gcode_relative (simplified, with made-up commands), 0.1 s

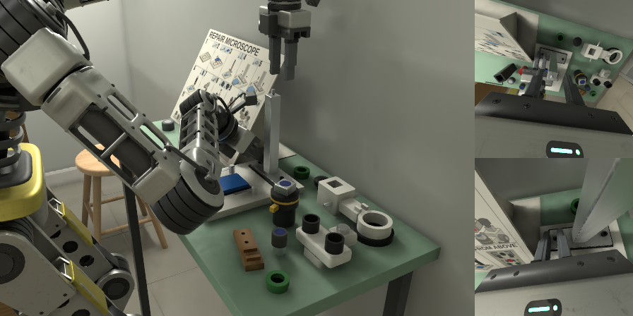R 480 -47 45, 71 11 -70, 17 -98 2, 14. L 505 -91 251, 0 0 -100, 8 -100 0, 40. Base. Camera 78 -847 484, 36 82 -44, 92 -40 -1

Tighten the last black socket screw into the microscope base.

T1 G91 G1 X0.3 Y0.3 Z0.1 A-0.2 B0.1 C3.6 S13.7
